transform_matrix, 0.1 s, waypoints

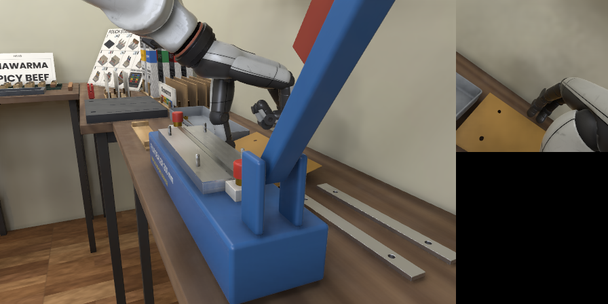R 682 -10 34, 22 -1 -97, 97 -1 22, 89, tips 21 11 176, 34 121 178, 9 122 178, -14 57 94, -31 56 85. Base. Camera 411 -507 205, 37 88 -31, 92 -39 0
matrix: 0.012 0.974 0.225 0.682 1.000 -0.012 -0.005 -0.010 -0.002 0.225 -0.974 0.034; gripper: 0.089; thumb: 0.021 0.011 0.176; index: 0.034 0.121 0.178; middle: 0.009 0.122 0.178; ring: -0.014 0.057 0.094; little: -0.031 0.056 0.085
base: 0.000 0.000 0.000

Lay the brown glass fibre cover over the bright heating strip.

matrix: 0.012 0.974 0.225 0.682 1.000 -0.011 -0.005 -0.009 -0.003 0.225 -0.974 0.033; ring: -0.014 0.056 0.094; little: -0.030 0.056 0.085
